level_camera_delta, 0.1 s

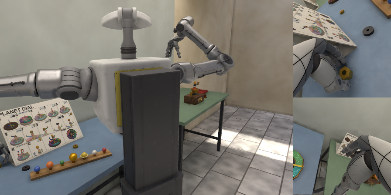R 180 90 1444, 0 100 0, -53 0 85, 104, tips 9 -10 133, 25 112 135, 7 113 135, -11 113 131. L -770 586 928, 1 100 1, -66 1 -75, 44, tips 14 -21 134, 26 -81 135, 7 -81 135, -11 -44 71. Base. Camera 611, 0 26 97, 100 1 0

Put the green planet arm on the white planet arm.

R500500500t500500500 L500505500500500500493t501495500i500505500m500506500r500500499
